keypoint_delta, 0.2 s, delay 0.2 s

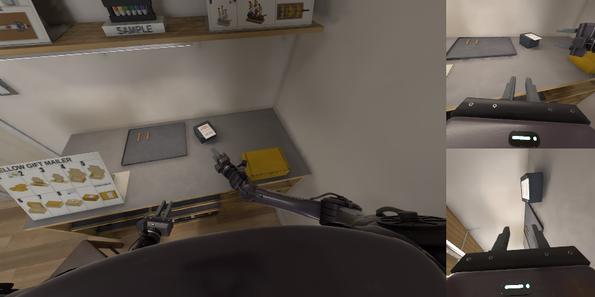R -47 655 431, -55 21 81, 12 98 -17, 46. L -242 666 177, 10 38 92, 99 0 -11, 21. Base. Head -9 54. Camera 1606, 0 81 58, 100 0 0

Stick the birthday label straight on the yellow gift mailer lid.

R500500500502509499500493501 L500500500 B500500500
